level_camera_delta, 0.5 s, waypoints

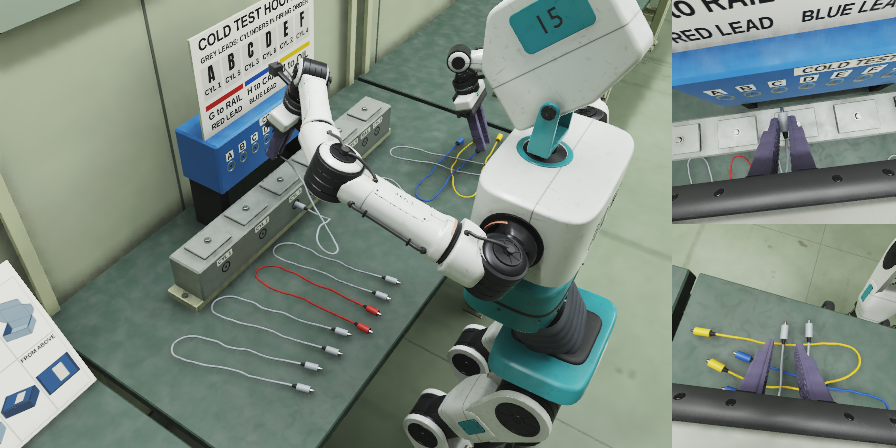R 432 1024 1451, 37 91 -19, -44 0 -90, 32. L -131 872 1194, -35 91 23, 56 0 83, 13. Base. Camera 1103, 1 68 73, 100 -1 0

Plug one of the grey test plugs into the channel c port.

R500500500 L480506513501500501487
